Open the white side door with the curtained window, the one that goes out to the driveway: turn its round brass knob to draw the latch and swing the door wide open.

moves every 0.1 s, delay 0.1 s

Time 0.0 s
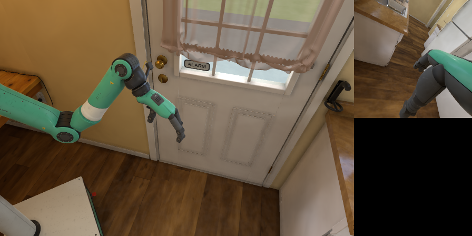C547 R492667395502600500584498445119t521487652i530630654m506630655

hold
R500500502501500499500t500506501i500494501m500494500
R499500505503500498500t500511501i500489501m500488500
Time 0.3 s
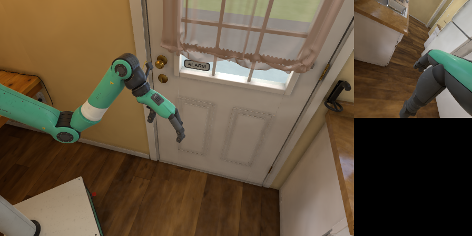C547 R492667395503600501584498445119t521488652i530628654m506629654

R497501511506501496500t500507502i500495501m500496500
R495502518510501494500t500518503i500490502m500493500
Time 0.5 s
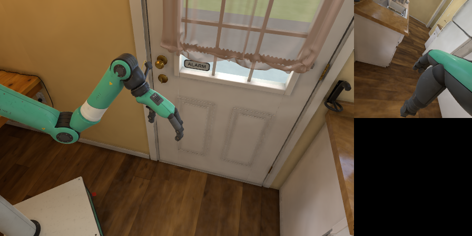C547 R491667398505600506583499445106t521495653i530620655m506621655

R494504526513502492500t500503500i500498500m500497500
R492505532517502489500t500507501i500495501
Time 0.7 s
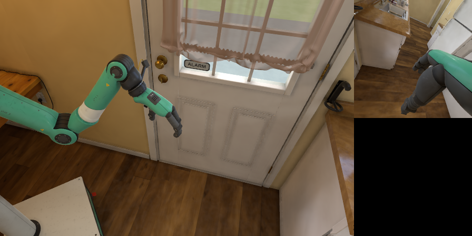C547 R490668404511598515582499443094t521504655i530616656m506619654

R491506538519502488500t501516500i500489500m500493500
R490506542521503489500t500495499i500503499m500499500
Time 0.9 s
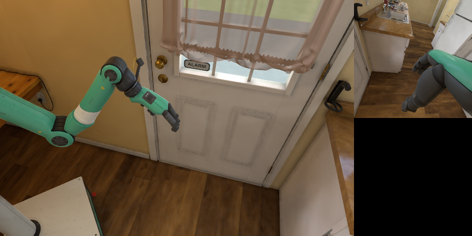C547 R488669412520593529581500442090t521505655i530614656m506618655

R489506545521503490500t500504500i500497500m500496500
R488506547520502492500t499487498i500508499m500503500
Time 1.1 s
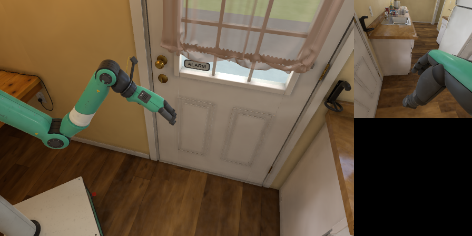C547 R486670423528586543580504440090t522505655i530615656m506616655

R487507552519501494500i500503499
R487507554517500497500
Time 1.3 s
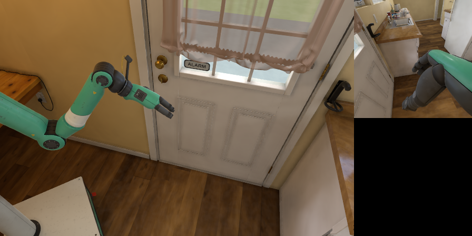C547 R483671435532577555580509441096t521501654i530617655m506617655

R487507554514499500500
R488509555511498502500
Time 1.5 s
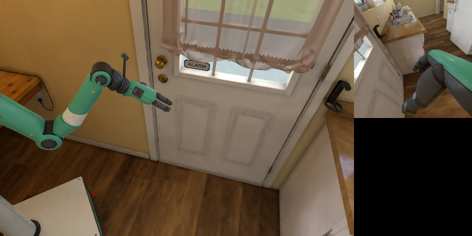C547 R479672447531571563580516442099t521498654i530618655m506618655

R487510556510498503500
R487509556511498503500
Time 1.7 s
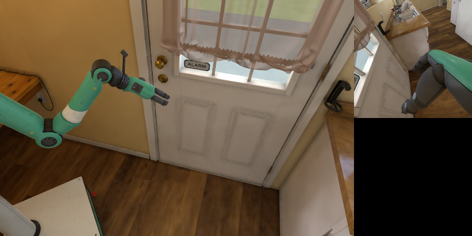C547 R476674460529567569580522445100t521498654i530618655m506618655

R487509555514498503500
R487509554516498502500
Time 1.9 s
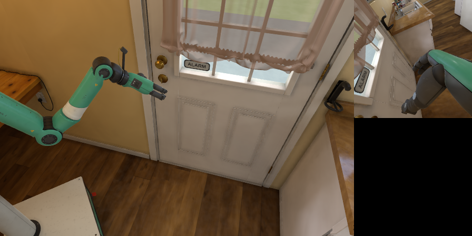C547 R472676473526560575580530448100t521498654i530618655m506618655

R487508550517498501500
R488507545518498500500
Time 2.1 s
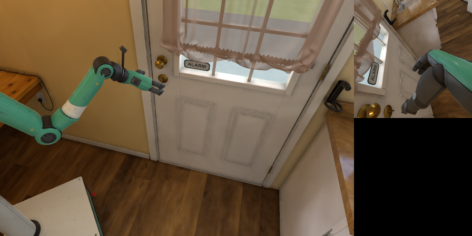C547 R469678485524551583580537454100t521498654i530618655m506618655

R490506538516498500500
R492504530513499500500
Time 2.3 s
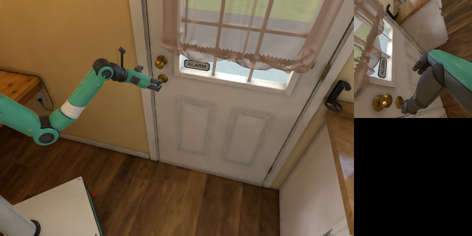C547 R466679494523540589581543460100t521498654i530618655m506618655

R494504521510499500500
R496502512506499500500
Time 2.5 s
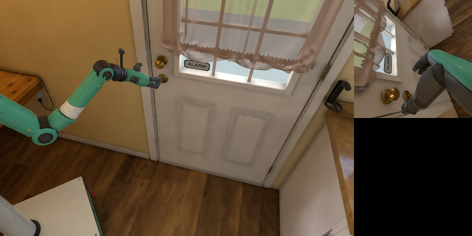C547 R464679499522533592581546464100t521498654i530618655m506618655

R498500506503500500500
hold
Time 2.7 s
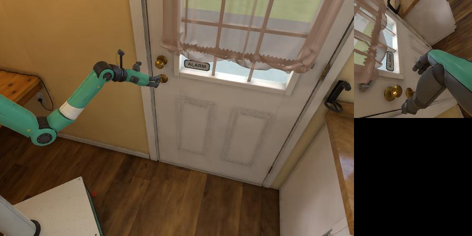C547 R464679501522531592581547465100t521498654i530618655m506618655

hold
R501501500t500499500i500499500
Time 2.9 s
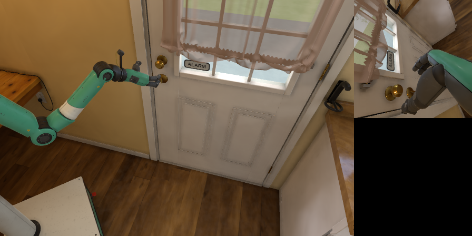C547 R464679501522531593581547465100t521498654i530618655m506618655

R503503504502500500500t500504500i500494500m500494500
R505506508505500499500t500510500i500488500m500488500
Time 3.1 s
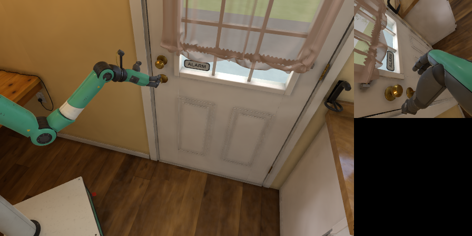C547 R464680502522530593581548466098t521498654i530616655m506617655

R509512516509500497500i500488500m500488500
R513516524512501496500t500509500i500495500m500490500
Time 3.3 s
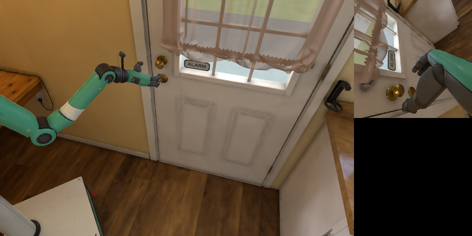C547 R466682505522523595582549469082t521506654i530607655m506608655

R515517529513501496500t500508500i500495500
R514515532512501496500t500502500m500499500
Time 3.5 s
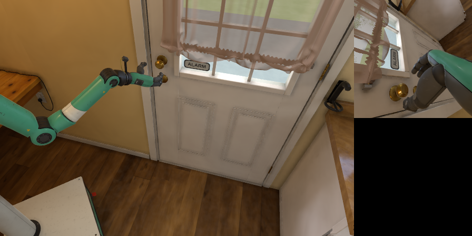C547 R469685512523513596583549473074t521510654i530606655m506604655

R513512533510501497500t501512499i500488499m500496499
R511508531508502498500t500501500i500499500m500499500
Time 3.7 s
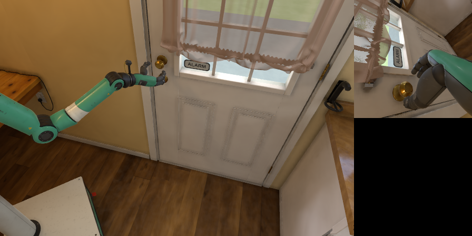C547 R472688520524505597584550477069t521513654i530601654m506603654

R509505527505501499500t501507500i500495500m500496500
R506502521t500497500i500505500m500501500
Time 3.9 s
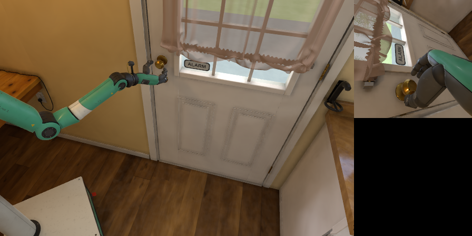C547 R474689526524501597584550479064t521516654i530599654m506601654

R504500514501501500500m500501500
R502500509
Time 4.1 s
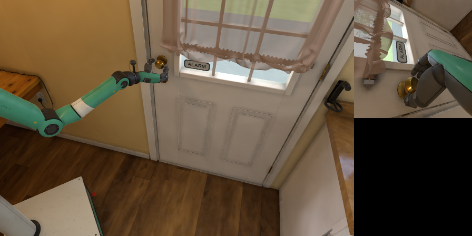C547 R475689529525500597584550479066t522515653i530601654m506602654

Ri500501500
hold
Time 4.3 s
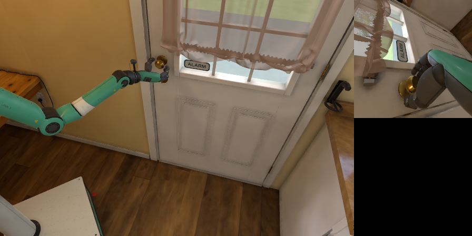C547 R475689530525500597584550479068t521514653i530602654m506602654

R500500500
hold
Rt500503500i500497500m500497500
Rt500509500i500491500m500492500
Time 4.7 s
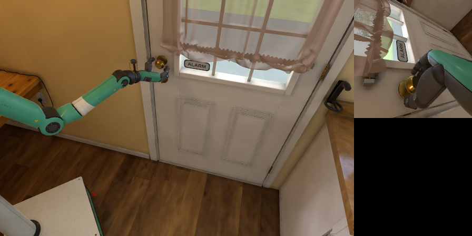C547 R475689530525500597584550478068t521514653i530602654m506602654

Rt500512500i500488500m500488500
Rt500511500i500488500m500488500
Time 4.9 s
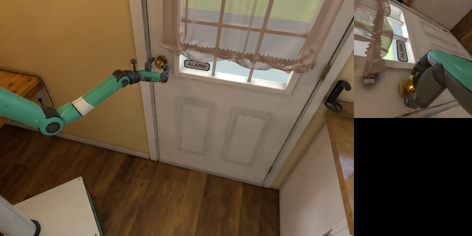C547 R475689530525500597584550478058t521519653i530597654m506597654

Rt500510500i500489500m500488500
Rt500498500i500501500m500501500
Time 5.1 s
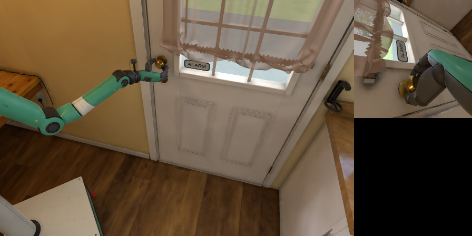C547 R475689530525500597584550478046t522524654i530591655m506591655

Rt501511497i500493498m500497498
Rt502526493i500485496m500493497
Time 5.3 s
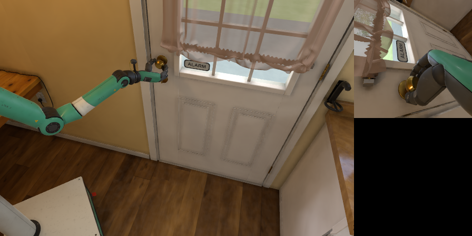C547 R475689530525500597584550478047t522524653i530591654m506591655

Rt503535490i499478494m500488496
R500500500501500505500t503533491
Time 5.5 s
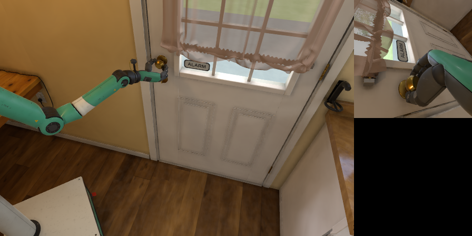C547 R475689530525500597584550478043t522527653i530590654m505590654

R500500500504500513500t503534490i499476494m501486496
R500501500507500523500
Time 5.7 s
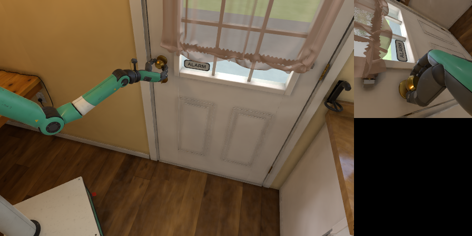C547 R475689530525500597579558480043t520527653i530589654m505590654

R500501500509499531500
R500500500511499537500t505534490
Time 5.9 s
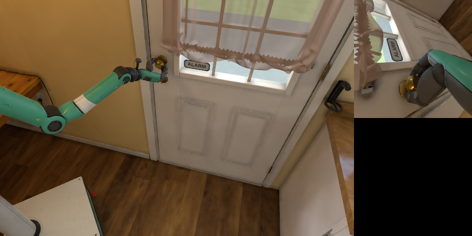C547 R475689530525499597563576484043t519527653i531589654m506590654

R499500500511499540500
R499500500511499538500
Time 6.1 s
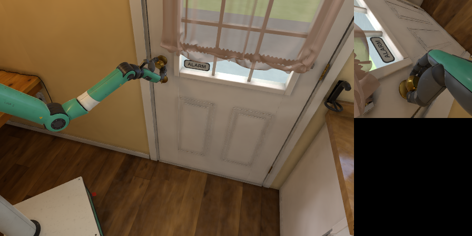C547 R476689530526500597537593491042t519527653i531589654m506590654

R498499501509499533500
R498499501506499524500t508534490
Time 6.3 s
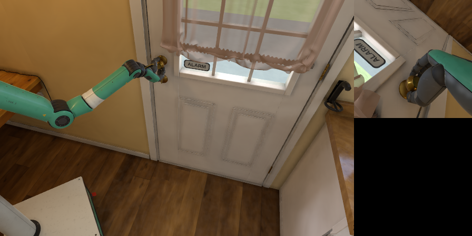C547 R476689530526500597512599497042t518527652i532589654m506590654

R498499501504499514500
R497499499503498507500
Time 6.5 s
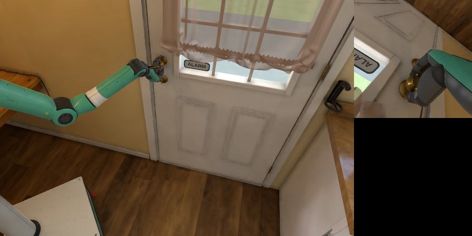C547 R476689530526500597501600499042t518527652i532588654m506590654

R496499495
R495498489500498501500t509534490
